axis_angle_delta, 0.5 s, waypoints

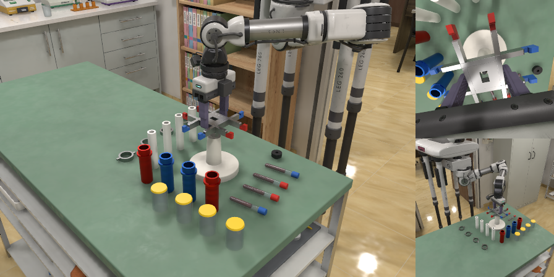R 665 0 156, 0 0 -100, -99 13 0, 63. Base. Camera 1400 506 608, -71 -50 -50, -58 81 0

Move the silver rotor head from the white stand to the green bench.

position: 1.4 -8.8 3.3; rotation: 0.45 0.85 -0.29 0.1; gripper: 5.3
base: 0.0 0.0 0.0
